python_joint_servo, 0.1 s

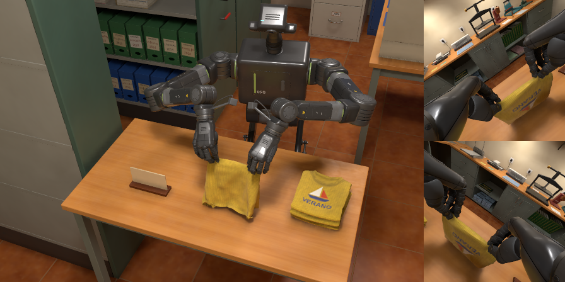R joints 96 39 -62 99 65 -86 58, 580 -136 212, 2 20 -98, 100 1 3, 0, tips 15 39 124, 22 50 125, 5 50 126, -11 43 119, -28 49 109. L joints 106 23 -78 83 76 -70 47, 603 -2 212, -4 -20 -98, -95 32 -3, 0, tips 17 -39 124, 22 -54 127, 4 -53 124, -13 -47 122, -27 -49 109. Torso joints 196. Base. Camera 1717 157 1260, -75 -20 -64, -22 98 -5
right.servo_j([1.670, 0.685, -1.090, 1.736, 1.138, -1.495, 1.011])
right.gripper.move(0.000)
right.move_thumb(0.015, 0.039, 0.124)
right.move_index(0.022, 0.050, 0.125)
right.move_middle(0.005, 0.050, 0.126)
right.move_ring(-0.011, 0.043, 0.119)
right.move_little(-0.028, 0.049, 0.109)
left.servo_j([1.854, 0.395, -1.367, 1.445, 1.334, -1.223, 0.826])
left.gripper.move(0.000)
left.move_thumb(0.017, -0.039, 0.124)
left.move_index(0.022, -0.054, 0.127)
left.move_middle(0.004, -0.053, 0.124)
left.move_ring(-0.013, -0.047, 0.122)
left.move_little(-0.027, -0.049, 0.109)
torso.move(0.196)
base.move(0.000, 0.000, 0.000)

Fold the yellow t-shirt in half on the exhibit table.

right.servo_j([1.730, 0.638, -1.070, 1.666, 1.181, -1.553, 0.987])
right.move_thumb(0.021, 0.080, 0.098)
right.move_index(0.018, 0.023, 0.111)
right.move_middle(0.005, 0.036, 0.118)
right.move_ring(-0.011, 0.042, 0.119)
left.servo_j([1.897, 0.374, -1.331, 1.369, 1.399, -1.286, 0.769])
left.move_thumb(0.022, -0.080, 0.099)
left.move_index(0.018, -0.025, 0.112)
left.move_middle(0.005, -0.045, 0.119)
left.move_ring(-0.012, -0.048, 0.122)
